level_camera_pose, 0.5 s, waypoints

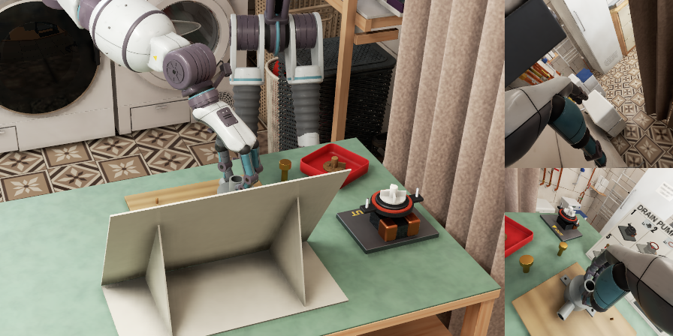R -12 953 1467, 0 100 0, 69 0 -72, 24, tips 22 38 152, 33 83 154, 9 82 153. L 944 836 1780, 0 100 0, -12 0 99, 119, tips 21 13 152, 30 -130 154, 6 -130 154. Camera 1035, 1 53 85, 100 -2 0
R497738617500600500569500428024t500500500i500500500m500500500 L736709695500600500488500599119t500500500i500500500m500500500

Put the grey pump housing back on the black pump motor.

R497738617500600500569500428007t501521493i499487497m499489497
